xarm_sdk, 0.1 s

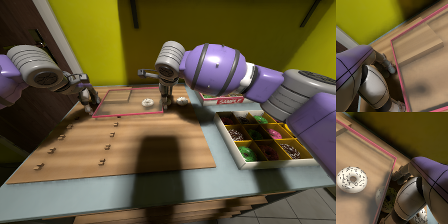R 641 -21 39, 1 1 -100, 100 -4 1, 94, tips 15 -8 124, 21 102 125, 4 102 125, -13 102 122. L 609 276 40, 1 0 -100, -99 -17 -1, 61, tips 15 -9 125, 24 -85 125, 6 -85 125, -10 -40 66. Base. Camera 221 -6 323, 76 -5 -65, -7 -100 0
right.set_servo_cartesian([640.6, -20.9, 39.4, 179.7, -0.4, 87.9])
right.set_gripper_position(836)
right.move_thumb(14.5, -7.8, 124.0)
right.move_index(21.0, 101.7, 125.1)
right.move_middle(3.8, 101.6, 125.3)
right.move_ring(-12.8, 101.8, 121.8)
left.set_servo_cartesian([608.8, 276.2, 39.9, -179.6, -0.1, -80.3])
left.set_gripper_position(540)
left.move_thumb(14.8, -8.8, 124.5)
left.move_index(23.7, -84.9, 125.4)
left.move_middle(6.1, -84.8, 125.4)
left.move_ring(-9.8, -40.2, 66.2)
base.move(0.0, 0.0, 0.0)

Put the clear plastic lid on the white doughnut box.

right.set_servo_cartesian([640.8, -18.9, 39.4, 179.7, -0.4, 87.9])
right.move_thumb(14.7, -7.0, 124.0)
right.move_index(21.0, 101.6, 125.1)
right.move_middle(3.8, 101.8, 125.2)
right.move_ring(-12.7, 101.4, 121.7)
left.set_servo_cartesian([608.7, 275.2, 39.9, -179.6, -0.1, -80.3])
left.set_gripper_position(544)
left.move_thumb(15.0, -8.9, 124.5)
left.move_index(23.6, -84.4, 125.4)
left.move_middle(6.0, -84.4, 125.4)
left.move_ring(-9.8, -39.9, 66.4)
